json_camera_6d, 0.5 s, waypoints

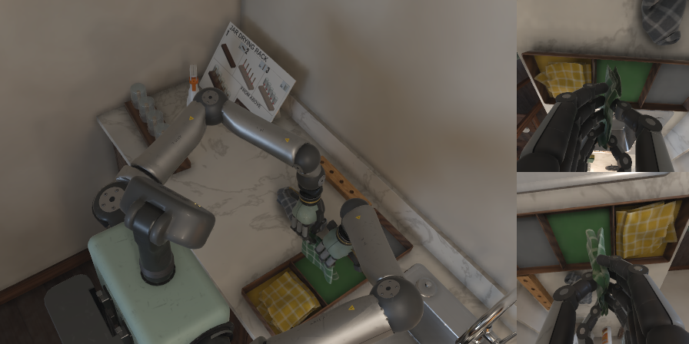R 201 240 1440, -19 50 85, -82 39 -42, 2, tips 0 -8 146, 23 0 145, 0 11 149, -23 3 146. L 147 187 1482, 4 76 65, 82 -39 42, 1, tips 0 16 145, 23 -1 145, 0 -3 148, -23 2 146. Base. Camera 2320, 8 -64 -76
{"right": {"position": [0.201, 0.240, 1.440], "rotation": [0.541, 0.772, -0.335, -0.819, 0.394, -0.416], "gripper": 0.002, "thumb": [0.000, -0.008, 0.146], "index": [0.023, 0.000, 0.145], "middle": [0.000, 0.011, 0.149], "ring": [-0.023, 0.003, 0.146]}, "left": {"position": [0.147, 0.187, 1.482], "rotation": [-0.572, -0.513, 0.640, 0.819, -0.393, 0.417], "gripper": 0.001, "thumb": [0.000, 0.016, 0.145], "index": [0.023, -0.001, 0.145], "middle": [0.000, -0.003, 0.148], "ring": [-0.023, 0.002, 0.146]}, "base": [0.000, 0.000, 0.000]}

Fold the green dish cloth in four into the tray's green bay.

{"right": {"position": [0.200, 0.238, 1.441], "rotation": [0.536, 0.773, -0.339, -0.823, 0.390, -0.412], "gripper": 0.000, "thumb": [0.000, 0.003, 0.142], "index": [0.023, -0.001, 0.145], "middle": [0.000, 0.000, 0.146], "ring": [-0.023, 0.000, 0.145]}, "left": {"position": [0.146, 0.185, 1.484], "rotation": [-0.570, -0.512, 0.642, 0.820, -0.391, 0.417], "gripper": 0.000, "thumb": [0.000, 0.010, 0.142], "index": [0.023, -0.001, 0.145], "middle": [0.000, 0.004, 0.145], "ring": [-0.023, 0.004, 0.145]}, "base": [0.007, -0.037, 0.022]}
